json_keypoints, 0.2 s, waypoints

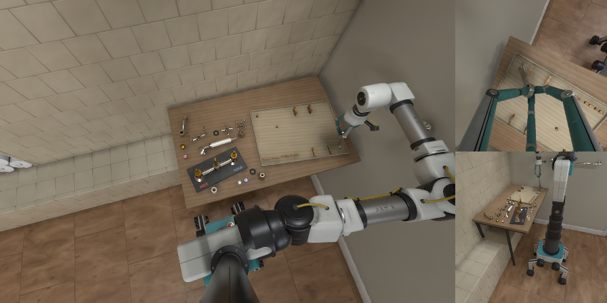R 309 -659 976, -2 -13 -99, 16 98 -14, 0, tips 0 -4 199, 4 3 200, -4 3 200. Base. Camera 52 -30 1865, 34 -10 -93, -30 -95 -1
{"arm": {"points": [312.2, -642.5, 1095.1, 307.9, -668.5, 977.6, 311.0, -648.9, 974.9], "thumb": [0.0, -4.0, 199.2], "index": [3.9, 3.4, 199.8], "middle": [-4.4, 3.1, 199.5]}, "base": [0.0, 0.0, 0.000]}

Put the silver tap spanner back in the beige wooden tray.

{"arm": {"points": [309.6, -647.6, 1092.5, 304.3, -681.3, 976.1, 309.7, -647.4, 971.2], "thumb": [0.0, 10.2, 193.9], "index": [-13.8, -8.1, 191.2], "middle": [12.6, -7.5, 191.4]}, "base": [0.0, -0.1, 0.000]}
